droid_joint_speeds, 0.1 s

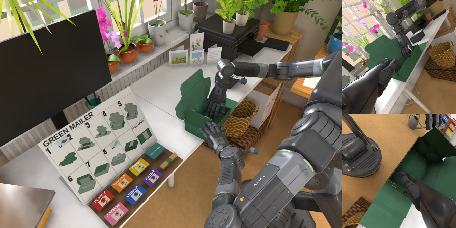R joints 53 23 -55 87 57 -95 -43, 464 -125 780, 3 -49 -87, -4 87 -49, 29, tips 56 104 74, 27 143 97, 4 153 102, -18 145 97, -40 123 85. L joints 28 71 -73 134 163 30 -108, 332 154 793, 30 -24 -92, -74 56 -39, 29, tips 56 -104 74, 27 -144 97, 3 -153 102, -17 -142 101, -40 -123 85. Torso joints 270. Base. Camera 52 760 1609, 48 -54 -69, -76 -65 -2

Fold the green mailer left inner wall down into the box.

[0.03, 0.01, 0.01, 0.04, 0.01, -0.04, 0.02, 0.73, 0.000, 0.000, 0.000, 0.000, 0.000, 0.000, 0.000, 0.000, 0.000, 0.000, 0.000, 0.000, 0.000, 0.000, 0.000, 0.90, -0.03, -0.89, 0.09, 0.00, 0.24, 0.25, 0.70, 0.000, 0.000, 0.000, 0.000, 0.000, 0.000, 0.012, 0.000, -0.002, 0.000, 0.000, 0.000, 0.000, 0.000, 0.000, -0.015, 0.000, 0.000, 0.00]
